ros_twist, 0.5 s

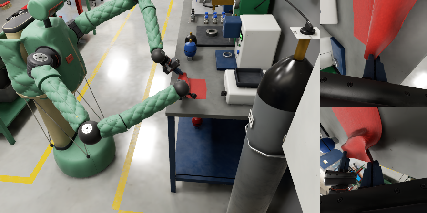R 865 -177 916, -12 78 -62, -16 -63 -76, 2. L 869 7 915, 65 21 -73, -75 0 -67, 2. Camera 953 -1377 1813, -13 75 -65, 99 13 -5

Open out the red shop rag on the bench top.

right_twist: {linear: {x: -0.049, y: -0.001, z: -0.055}, angular: {x: -0.16, y: -0.18, z: 0.04}}
right_gripper: {position: 0.000}
left_twist: {linear: {x: -0.049, y: 0.001, z: -0.056}, angular: {x: -0.01, y: -0.10, z: 0.00}}
left_gripper: {position: 0.001}
